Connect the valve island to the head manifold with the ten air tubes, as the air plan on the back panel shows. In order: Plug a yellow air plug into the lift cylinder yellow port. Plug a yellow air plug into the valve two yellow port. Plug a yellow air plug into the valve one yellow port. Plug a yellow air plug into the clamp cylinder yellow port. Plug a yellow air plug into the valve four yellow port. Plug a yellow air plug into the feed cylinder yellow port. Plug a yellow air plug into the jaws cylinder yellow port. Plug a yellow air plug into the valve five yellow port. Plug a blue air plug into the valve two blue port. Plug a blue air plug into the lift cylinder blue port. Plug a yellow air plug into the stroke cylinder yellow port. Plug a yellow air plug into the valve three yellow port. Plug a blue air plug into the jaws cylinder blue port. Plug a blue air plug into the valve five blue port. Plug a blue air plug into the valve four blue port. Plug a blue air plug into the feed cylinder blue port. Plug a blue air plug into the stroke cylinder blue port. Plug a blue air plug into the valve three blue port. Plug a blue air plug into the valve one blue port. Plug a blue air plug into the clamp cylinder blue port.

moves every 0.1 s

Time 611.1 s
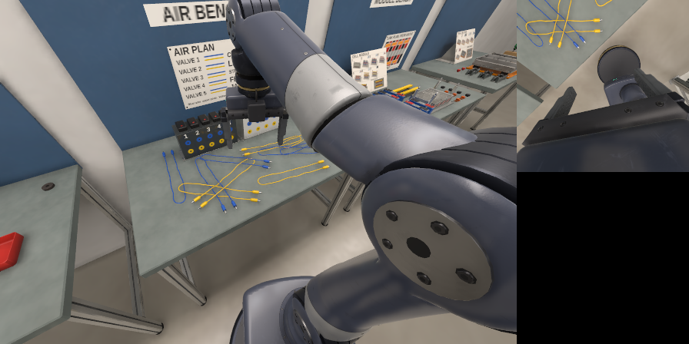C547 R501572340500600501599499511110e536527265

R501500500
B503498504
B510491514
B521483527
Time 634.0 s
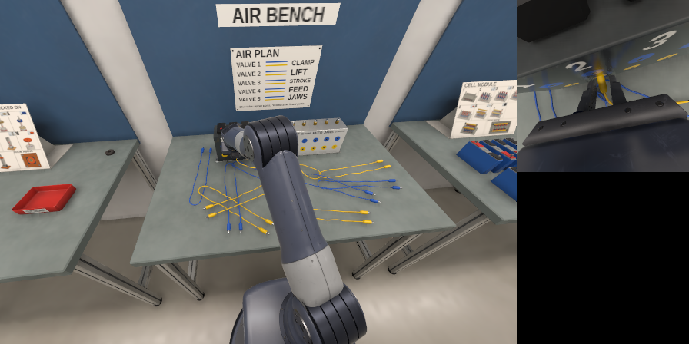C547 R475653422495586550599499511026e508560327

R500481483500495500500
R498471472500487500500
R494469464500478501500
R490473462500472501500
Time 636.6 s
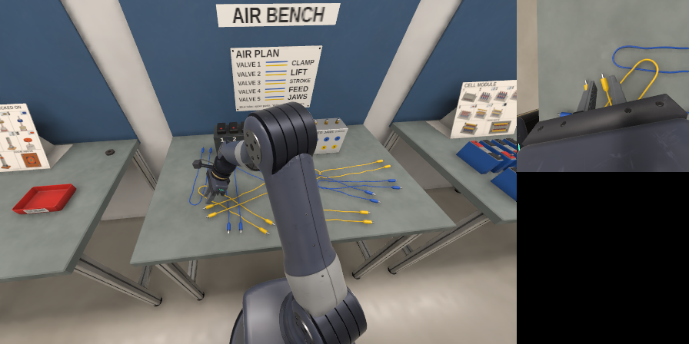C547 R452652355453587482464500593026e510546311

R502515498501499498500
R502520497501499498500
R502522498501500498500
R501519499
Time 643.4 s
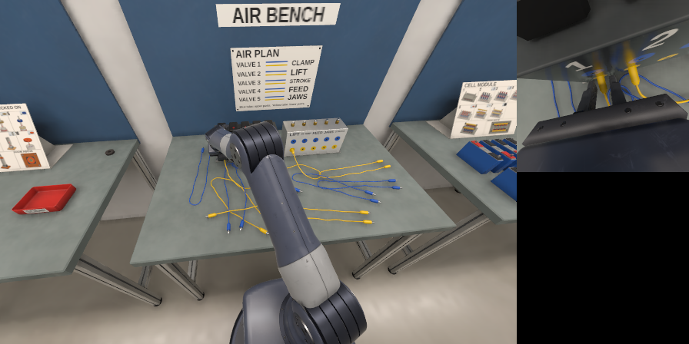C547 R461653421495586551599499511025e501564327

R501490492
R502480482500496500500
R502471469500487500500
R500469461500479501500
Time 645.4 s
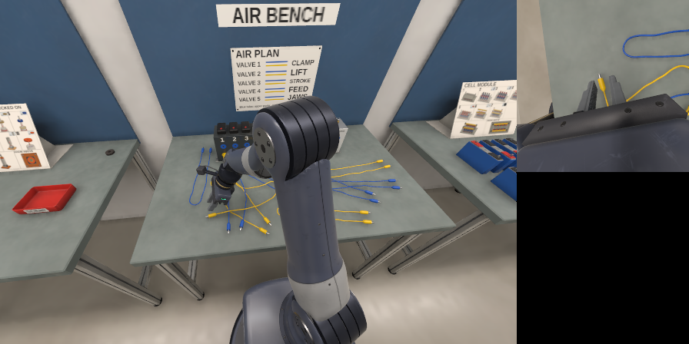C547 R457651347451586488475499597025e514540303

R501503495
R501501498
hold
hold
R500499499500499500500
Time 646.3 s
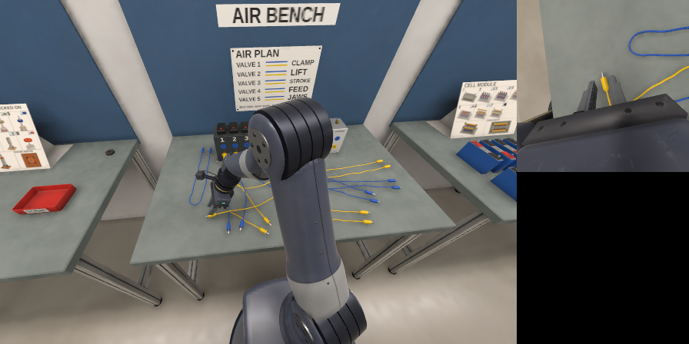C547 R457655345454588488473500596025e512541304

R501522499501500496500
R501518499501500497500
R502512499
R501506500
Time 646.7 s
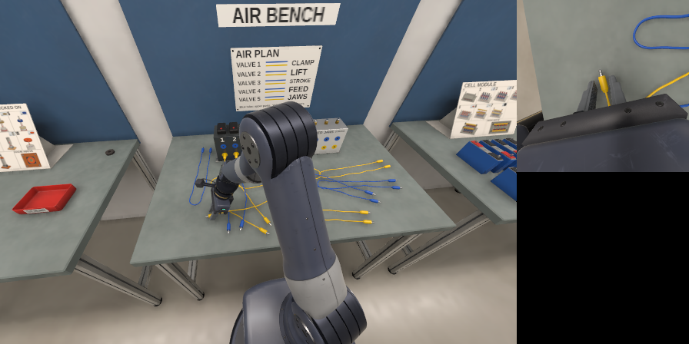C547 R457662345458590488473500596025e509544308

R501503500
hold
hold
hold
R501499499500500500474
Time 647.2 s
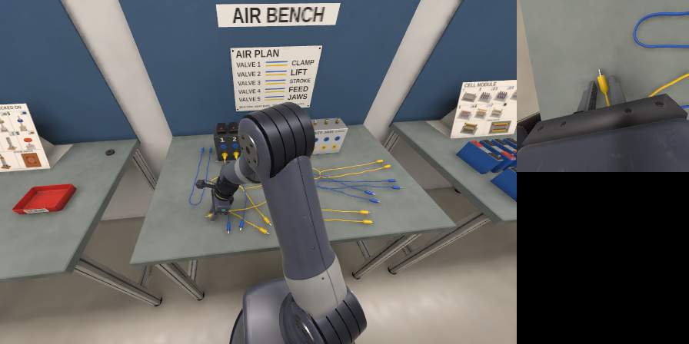C547 R457664345458590489473500596025e509544309

hold
hold
hold
hold
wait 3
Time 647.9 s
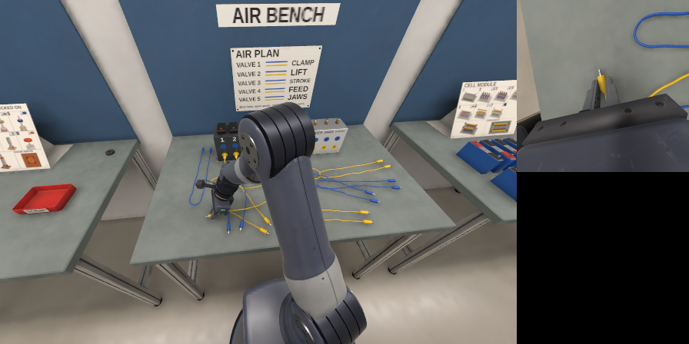C547 R457664345458590488473500596012e509544308

R501492500
R501482500500501501500
R504466502500504501500
R508453505500508500500
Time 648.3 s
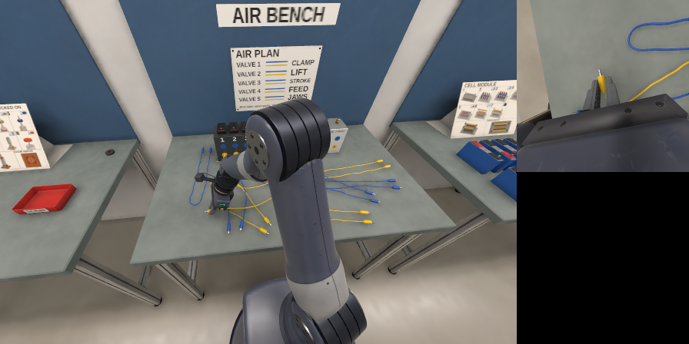C547 R458653345457590490478500597012e512541304

R513445508500511500500
R519443512500514500500
R529448519500516501500
R537460526500517501500
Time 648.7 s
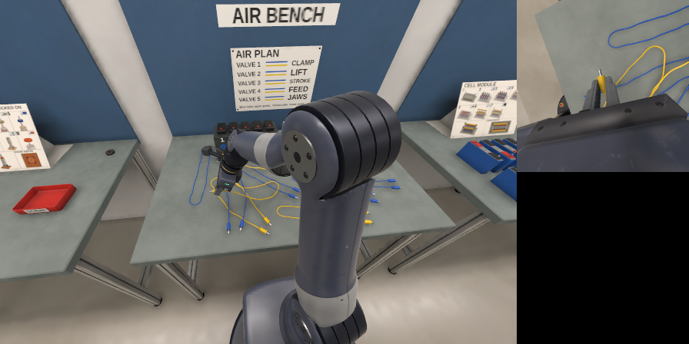C547 R468631352455589500500499600012e523533291

R545473532500519501500
R550485535500520500500
R552493537500521500500
R553498538500521500500
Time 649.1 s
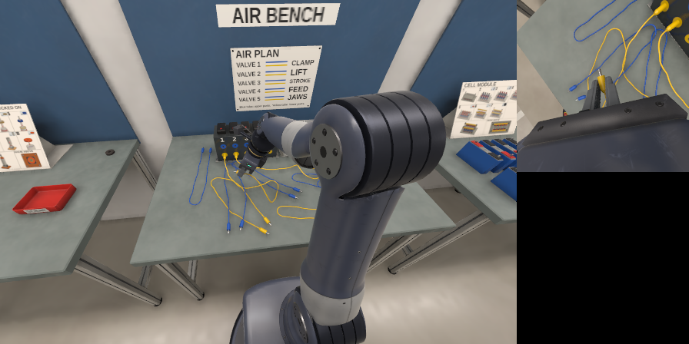C547 R488625367457589513529500596012e530531289

R552500537501522500500
R553501537501523500500
R552501537501523500500
R553501538501523501500
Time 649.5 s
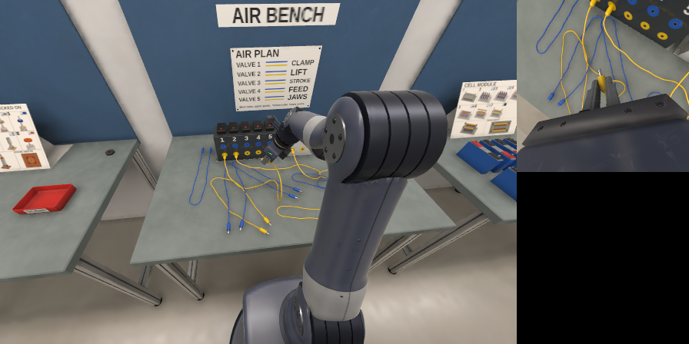C547 R511625384463589528560500580012e535533293

R552500537501523500500
R553500537501523500500
R552501537501522500500
R552502537501522500500
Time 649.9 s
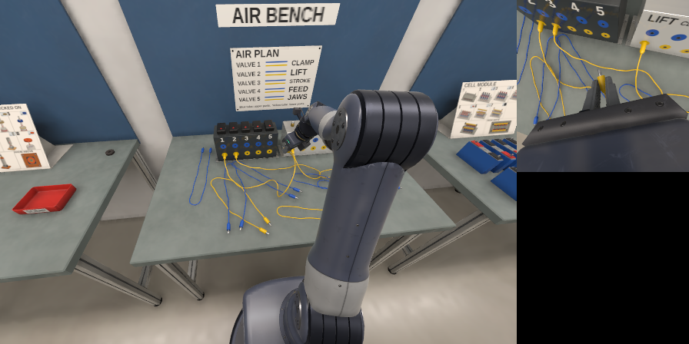C547 R531625398472588538581500559012e540536301

R550506536501521500500
R549513535501519500500
R544526531501518499500
R536538527501517499500
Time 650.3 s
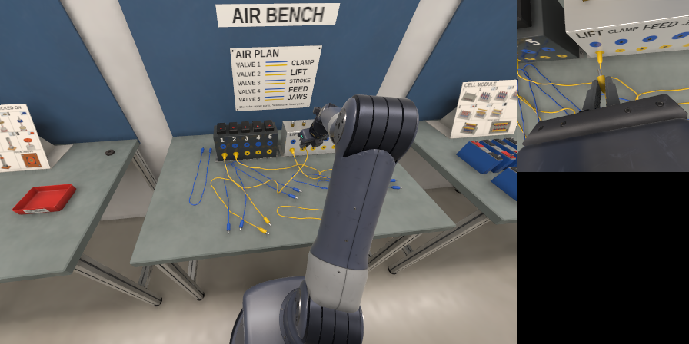C547 R553633414486588546595500530012e546543313

R525544523501515500500
R514544520501512500500
R507536518501508499500
R502525517501505499500
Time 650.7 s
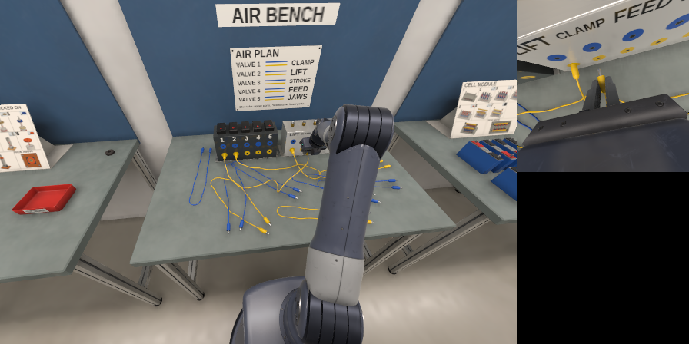C547 R560649423493587549599499515012e550552324

R500516514501504500500
R499510510
R499504505500501500500
R499502502
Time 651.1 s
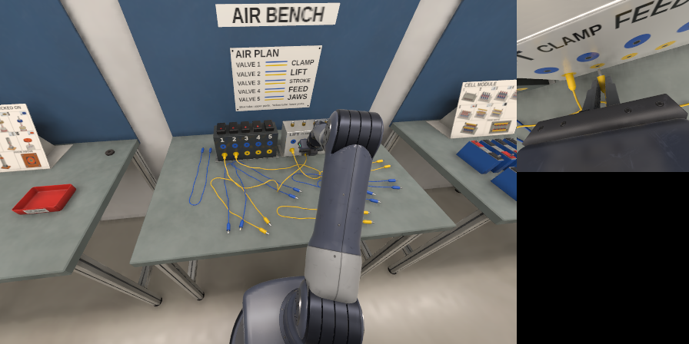C547 R559653427495587549599499512012e550557329

hold
R500499499
hold
hold
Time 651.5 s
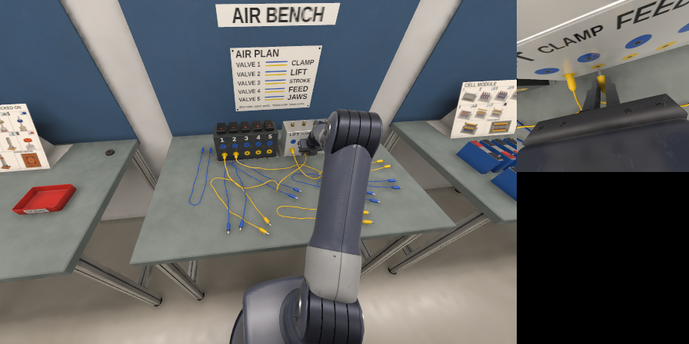C547 R559654428495587549599499512012e549557330

hold
hold
hold
hold
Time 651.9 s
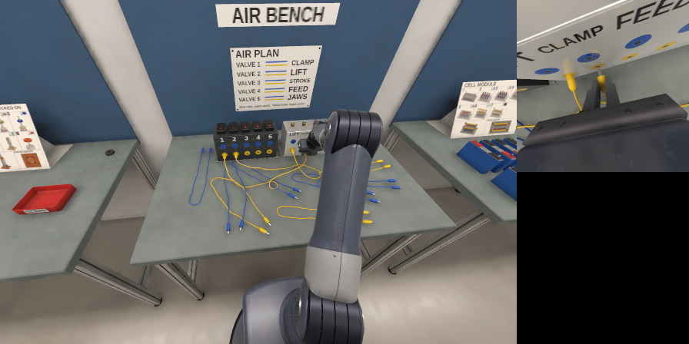C547 R559653428495587549599499512012e549557330

R499499499
hold
hold
hold
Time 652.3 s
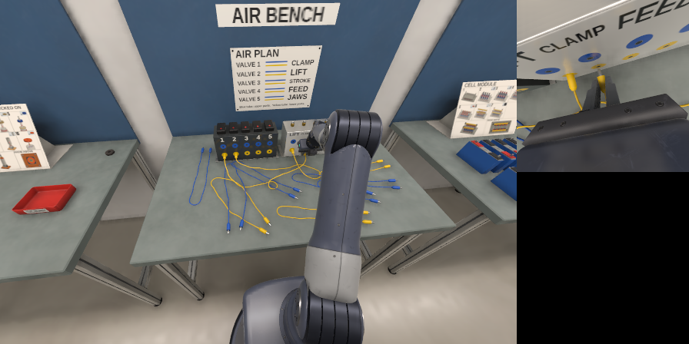C547 R559653428495587549599499512012e549557329

hold
R501499501
R501499503
R501499502
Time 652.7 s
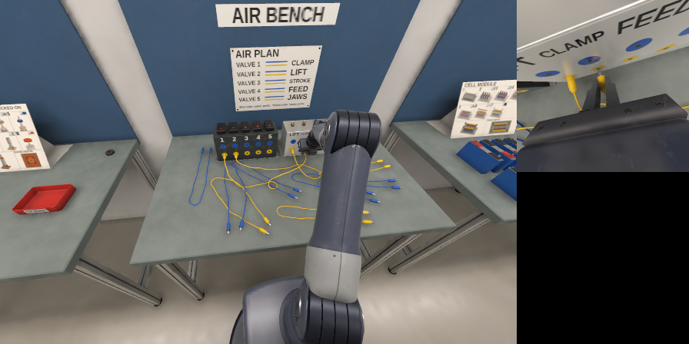C547 R559653429495587549599499512012e549558330

hold
R500499501
R499499504
R499500506
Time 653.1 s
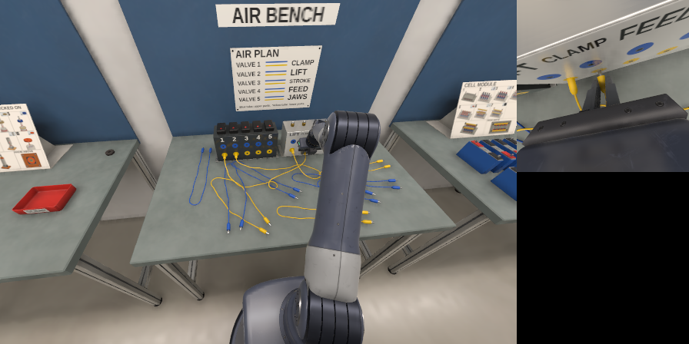C547 R559653430495587549599499512012e549559331

R500500508
R500499510
R500500510
R500500510
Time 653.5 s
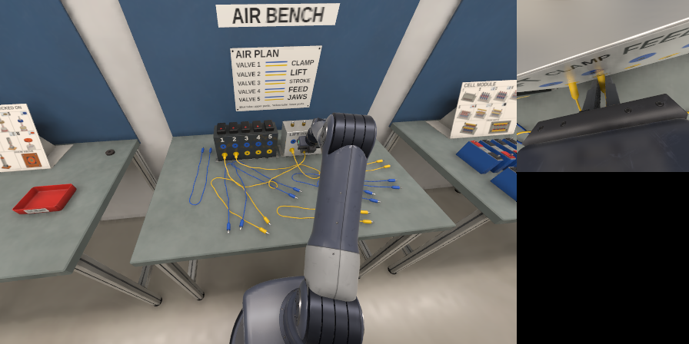C547 R559653432494588548599500512012e549561333

R500500508
hold
R500500506
R501500503
R501500499
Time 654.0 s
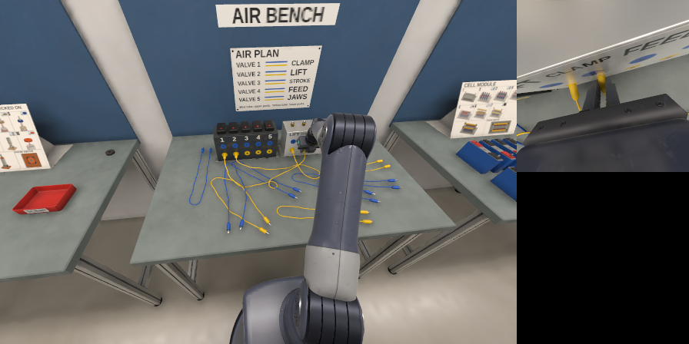C547 R559653433495587548599500512012e549561333

hold
hold
R501499499500500500514
hold
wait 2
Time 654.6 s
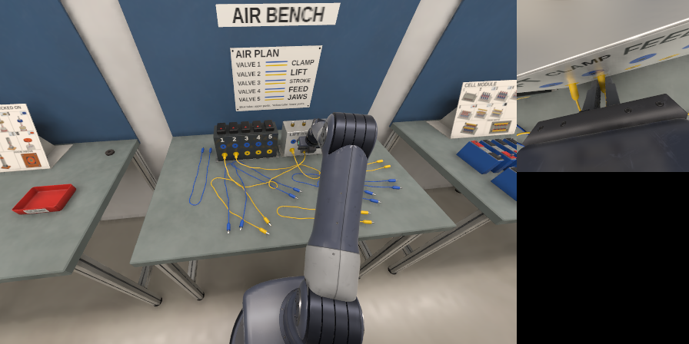C547 R559653432495587549599500512015e549560332

hold
hold
R500498498
R500493494
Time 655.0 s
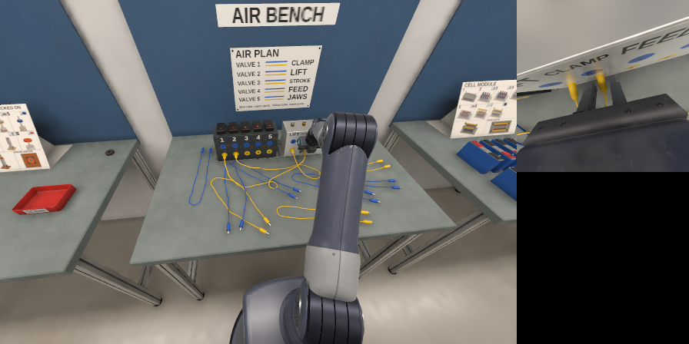C547 R559653432495587549599500512026e549560332

R500485487500502500500
R496476473500508500500
R490471461500515500500
R484473456500521500500
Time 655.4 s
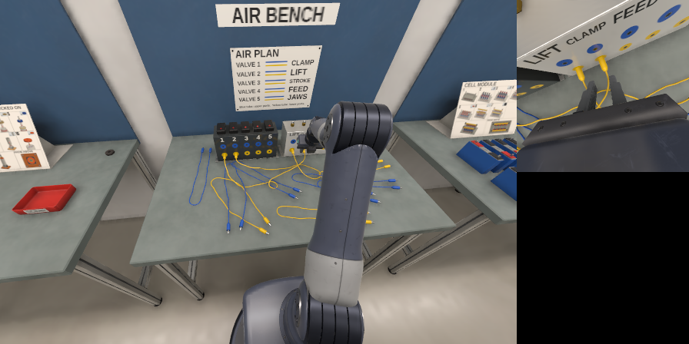C547 R556643419502587550600500496026e546550322

R480479455500524500500
R478485458500525499500
R479487461500525499500
R478489461500527500500
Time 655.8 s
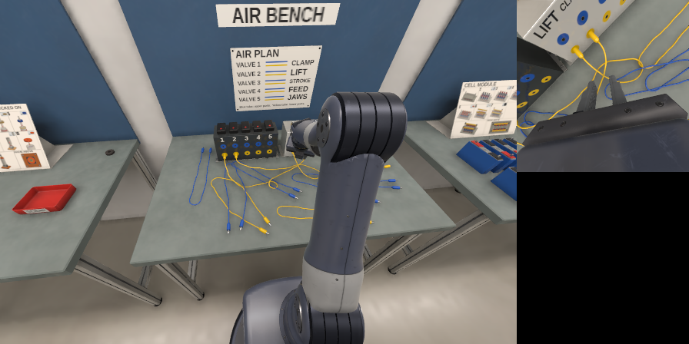C547 R547637401520587546592500460026e537539307

R477489459500530500500
R476491456499533500500
R474493453499536500500
R472498450500538500500
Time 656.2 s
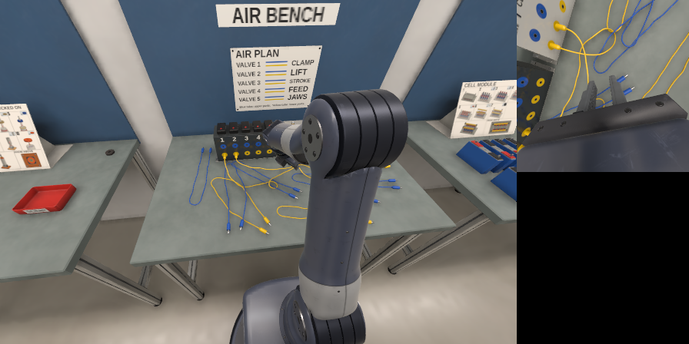C547 R538633384537587533566500425026e530535298

R471503448500540500500
R471509447499541500500
R470514447499541500500
R469520446499541500500
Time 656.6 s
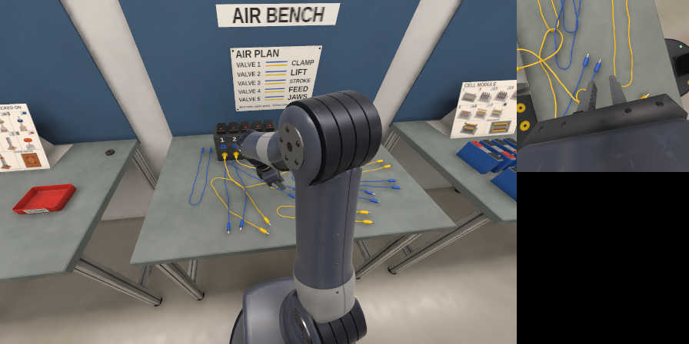C547 R524638359550586503504501400026e522535297

R468524443499540500500
R470524446499535500500
R473522451499530501500
R478519460499522501500
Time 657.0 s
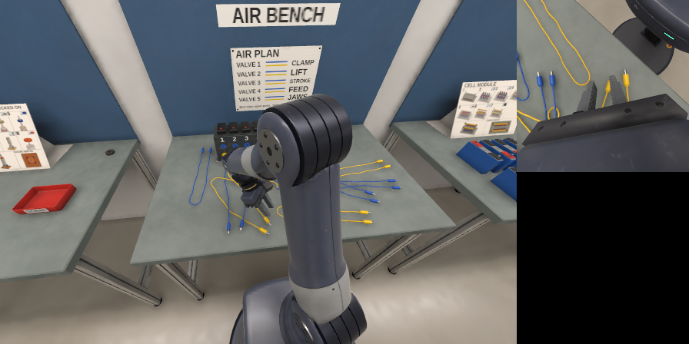C547 R512647338546587480457501410026e516537299

R483514470499514501500
R487510479499510501500
R492506486499506501500
R496503492
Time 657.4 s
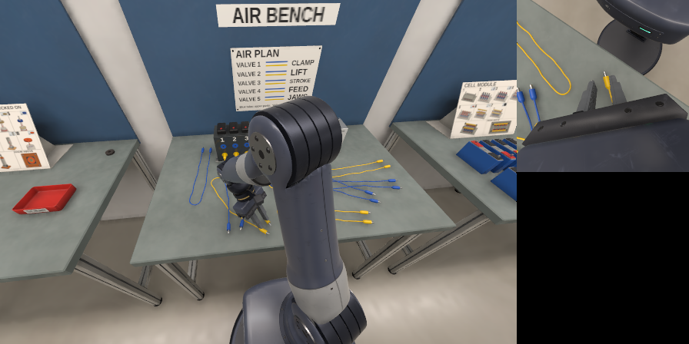C547 R507651330543587474446501416026e513538299

R498501496500501500500
R500500498500501500500
R501500499
hold
